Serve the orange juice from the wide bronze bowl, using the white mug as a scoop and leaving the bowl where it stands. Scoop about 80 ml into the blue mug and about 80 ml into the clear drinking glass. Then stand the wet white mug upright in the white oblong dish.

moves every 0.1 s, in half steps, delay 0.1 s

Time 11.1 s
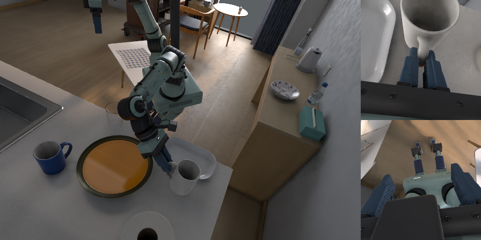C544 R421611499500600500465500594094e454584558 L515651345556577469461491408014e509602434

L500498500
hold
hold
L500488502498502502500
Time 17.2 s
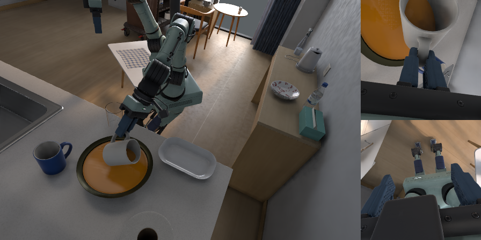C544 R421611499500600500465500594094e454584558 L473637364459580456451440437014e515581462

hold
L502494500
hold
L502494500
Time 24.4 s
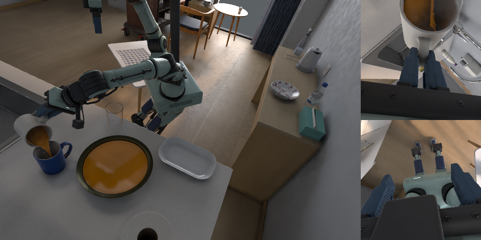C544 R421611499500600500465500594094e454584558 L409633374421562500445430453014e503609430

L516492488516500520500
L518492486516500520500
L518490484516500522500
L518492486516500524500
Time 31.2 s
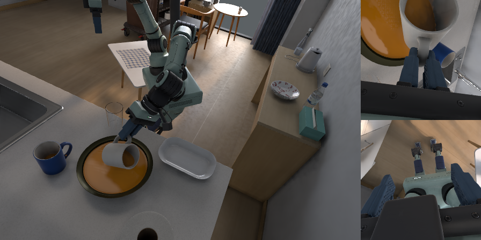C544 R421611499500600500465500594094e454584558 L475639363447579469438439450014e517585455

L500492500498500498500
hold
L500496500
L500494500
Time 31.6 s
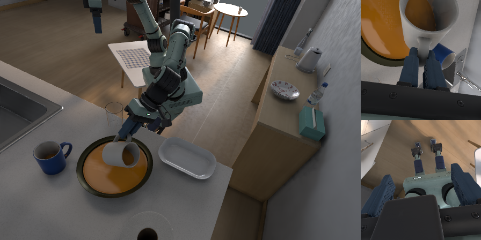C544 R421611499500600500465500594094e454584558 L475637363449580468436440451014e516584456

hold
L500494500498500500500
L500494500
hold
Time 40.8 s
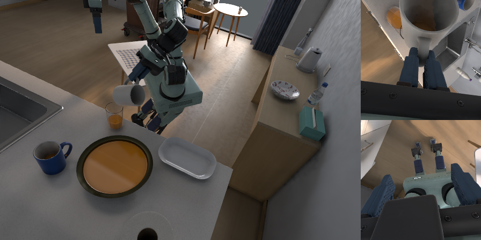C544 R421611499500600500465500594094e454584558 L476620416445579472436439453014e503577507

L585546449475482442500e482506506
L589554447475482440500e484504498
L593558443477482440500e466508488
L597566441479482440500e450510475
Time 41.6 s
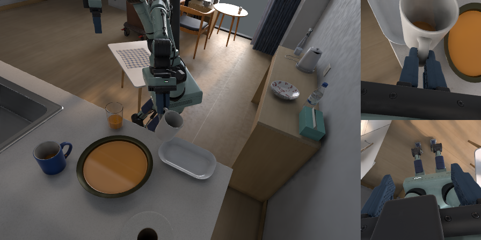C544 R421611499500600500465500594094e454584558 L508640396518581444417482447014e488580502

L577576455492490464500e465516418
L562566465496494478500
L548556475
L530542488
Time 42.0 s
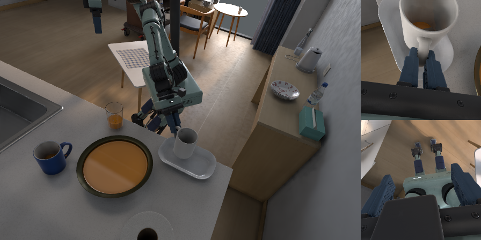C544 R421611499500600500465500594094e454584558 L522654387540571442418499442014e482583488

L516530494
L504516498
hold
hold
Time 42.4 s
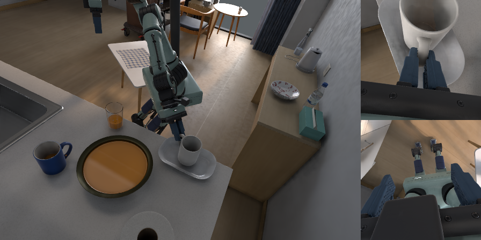C544 R421611499500600500465500594094e454584558 L526660385541571443418500442014e482584482

hold
L500500502498500498500
L500504502
L500508502
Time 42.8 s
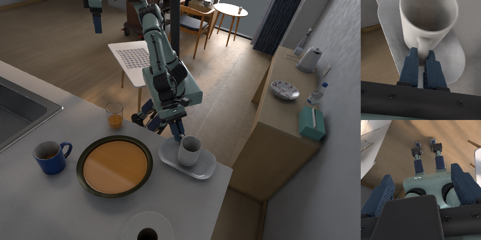C544 R421611499500600500465500594094e454584558 L526660385541571443419500442014e482584482

L500508500
L500508500
L500508500
L500508500
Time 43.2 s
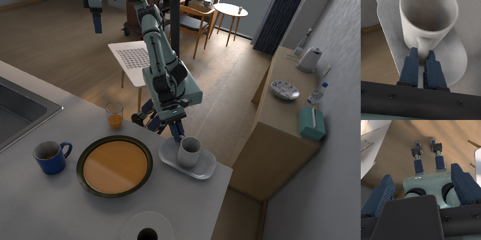C544 R421611499500600500465500594094e454584558 L526662385541571442419500442014e481584481

L500508500
L500498500500500500500
hold
hold
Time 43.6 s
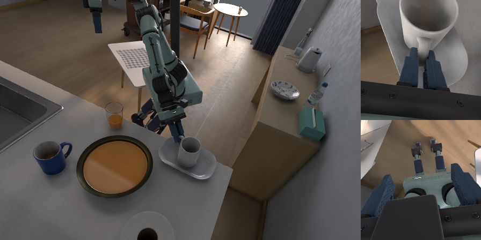C544 R421611499500600500465500594094e454584558 L526662385541570442419500442014e480585481

hold
hold
hold
L500500500500500500532
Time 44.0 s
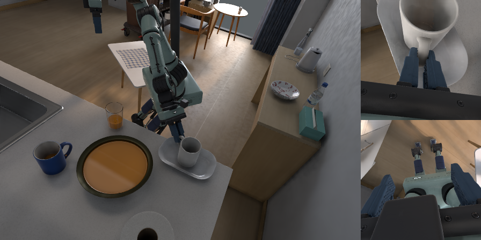C544 R421611499500600500465500594094e454584558 L526662385541570442419500442014e481584481

hold
hold
hold
L498496504
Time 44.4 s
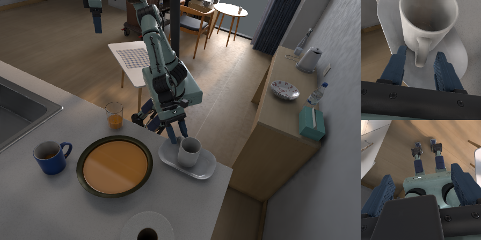C544 R421611499500600500465500594094e454584558 L526662385541571442418500442046e481584481

L494488510
L488470520
L480446534
L479424546500500500512
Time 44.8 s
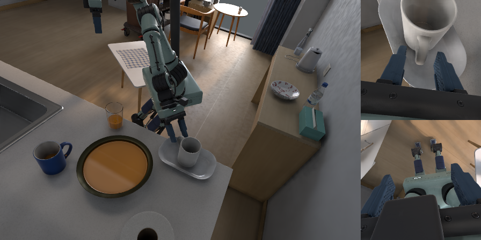C544 R421611499500600500465500594094e454584558 L525660386541570442418500442046e481584484

L483410554
L493408560500500500514e513498594
L505408566e515502592
L515416570502500500512e517506588
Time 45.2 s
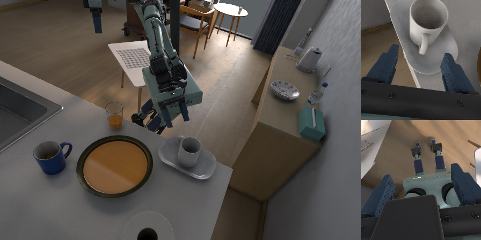C544 R421611499500600500465500594094e454584558 L522644397541570442418500442070e483583504

L523428570
L527446562500500500512
L523464546
L516480528
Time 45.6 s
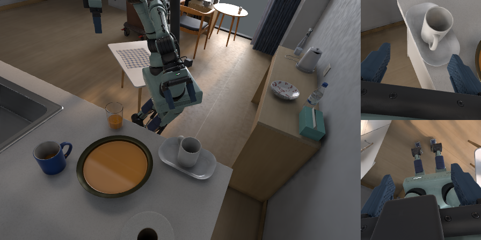C544 R421611499500600500465500594094e454584558 L525632407540571442418500443094e487584515

L508492514
hold
hold
L500500500
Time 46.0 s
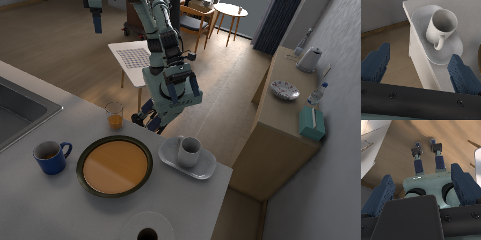C544 R421611499500600500465500594094e454584558 L528630411541570442418500443094e488584519

hold
hold
hold
hold
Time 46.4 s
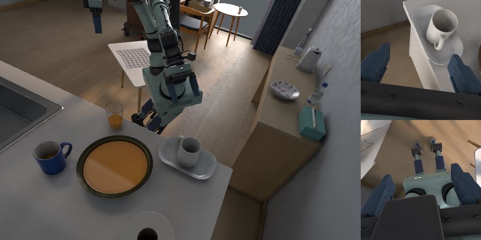C544 R421611499500600500465500594094e454584558 L528630411541570442418500442094e488584519

hold
hold
hold
hold
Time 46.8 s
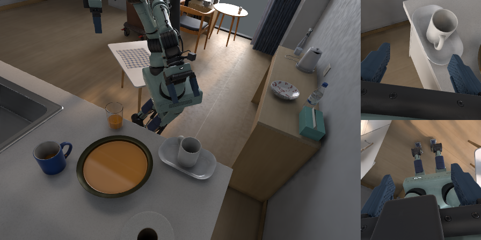C544 R421611499500600500465500594094e454584558 L528630411541570442418500442094e488584519

hold
hold
hold
hold
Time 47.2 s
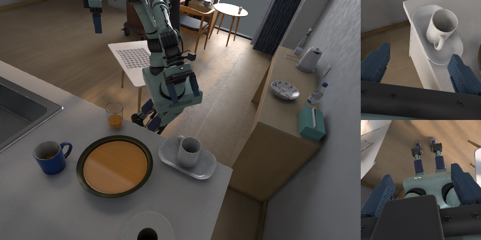C544 R421611499500600500465500594094e454584558 L528630411541570442418500442094e488584519

hold
hold
hold
hold
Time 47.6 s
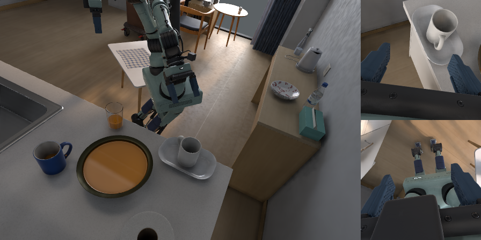C544 R421611499500600500465500594094e454584558 L528630411541570442418500442094e488584519

done
